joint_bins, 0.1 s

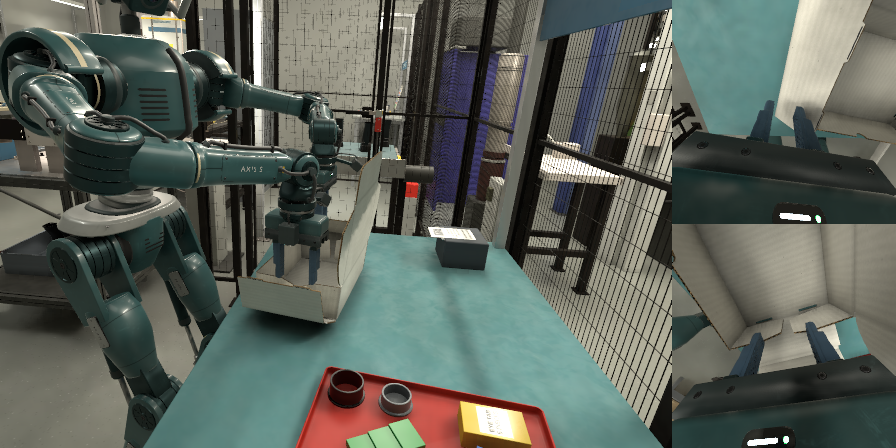R joints 75 29 -90 92 77 -82 -27, 472 -107 86, 0 0 -100, 100 0 0, 59. L joints 77 45 -90 111 78 -85 69, 413 172 117, 0 1 -100, 5 -100 -1, 28. Torso joints 434. Base. Camera 760 -748 442, -30 89 -34, 94 33 5

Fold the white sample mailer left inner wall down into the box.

128 128 128 128 128 128 128 138 126 121 128 124 126 129 131 84 128 128 128 128
